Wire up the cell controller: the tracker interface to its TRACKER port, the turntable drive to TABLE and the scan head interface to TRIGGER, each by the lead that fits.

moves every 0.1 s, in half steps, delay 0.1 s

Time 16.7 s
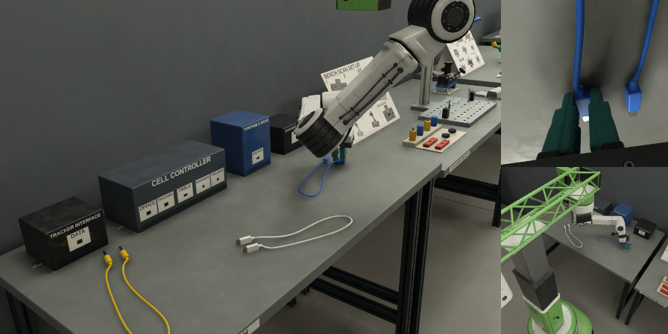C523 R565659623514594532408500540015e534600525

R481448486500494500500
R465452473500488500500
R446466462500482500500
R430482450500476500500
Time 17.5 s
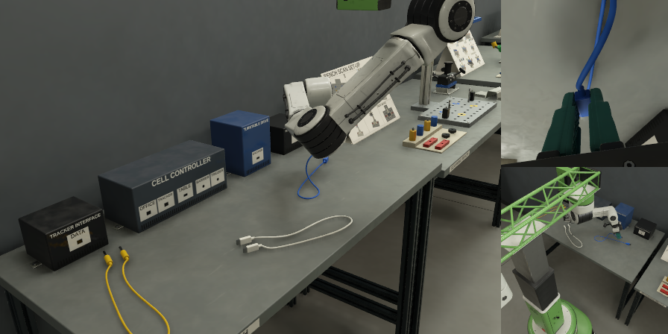C523 R542646607505594534401500514015e534594502

R413496435499470502500
R412496436499470502500e513482445
R411496435500472500500e513482449
R412496434500472500500e515486453
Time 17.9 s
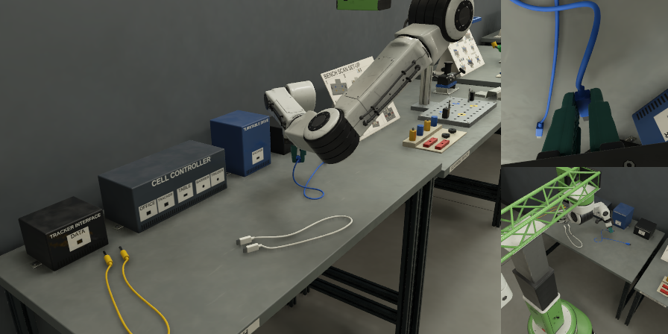C523 R523646593497594534400500492015e537590490

R413496435500470500500e515488460
R413496435500470500500
R413496435500470500500
R413496435499470502500
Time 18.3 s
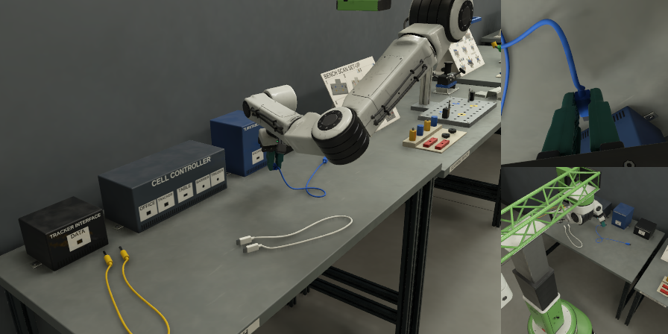C523 R504645579490594533404500470015e541588482

R411496435499470502500
R412496434500470500500
R413496435500470500500e497484489
R413496435499470502500e494482491
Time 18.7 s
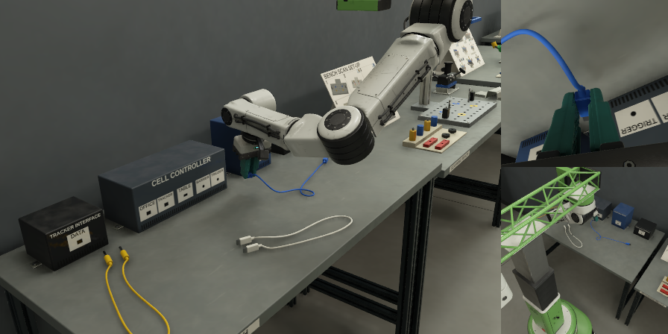C523 R485644565483594530414501450015e541586479

R412496434499472502500e490486496
R415496436499472502500e488488500
R424496441499474502500e486486503
R436496451500478500500e488486504
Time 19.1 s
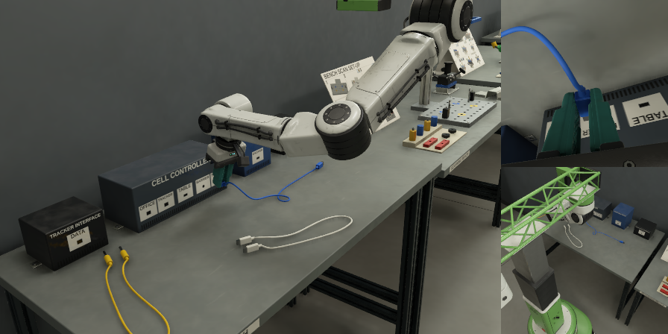C523 R466644551477594525426500433015e539583479

R454498464500484500500
R470498477499490502500
R486498489499494502500
hold
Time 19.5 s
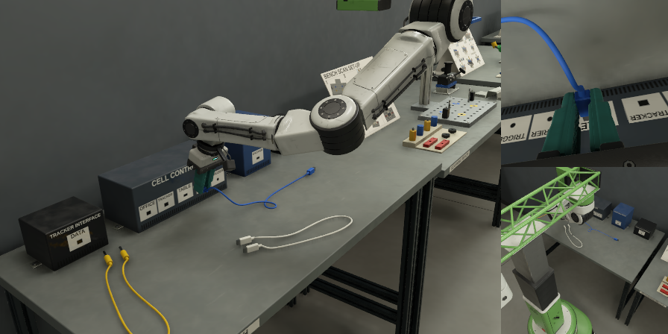C523 R457643544474594522434500425015e537581480

hold
hold
R494502494
R487508487
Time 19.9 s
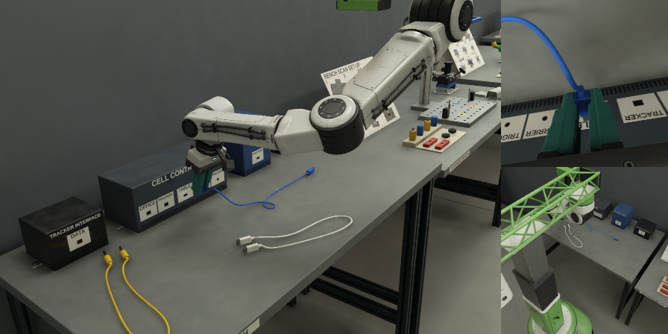C523 R456643543474594522434499425015e537581480

R478514479
R470518469
R461520464
R458522465502500501500
